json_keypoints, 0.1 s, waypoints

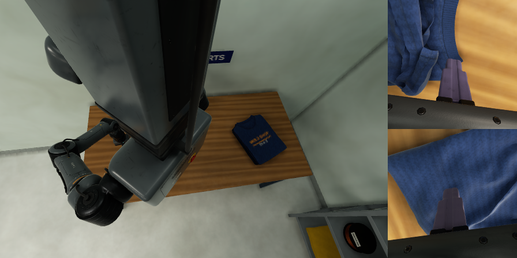R 234 -192 85, 0 -1 -100, -76 65 0, 0. L 391 -13 68, 0 0 -100, 64 77 0, 0. Base. Camera -174 143 1271, 20 -40 -89, -82 -57 8
{"right": {"points": [235.0, -191.7, 205.3, 242.0, -198.9, 85.3, 226.8, -185.9, 85.3]}, "left": {"points": [391.3, -13.4, 187.8, 397.6, -5.6, 67.8, 384.7, -20.9, 67.8]}, "base": [0.0, 0.0, 0.000]}

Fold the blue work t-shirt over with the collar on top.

{"right": {"points": [253.0, -204.0, 203.3, 260.9, -210.0, 83.3, 245.7, -197.0, 83.3]}, "left": {"points": [401.6, -24.4, 183.8, 408.2, -16.5, 63.8, 395.4, -31.8, 63.7]}, "base": [0.2, 0.1, 0.000]}
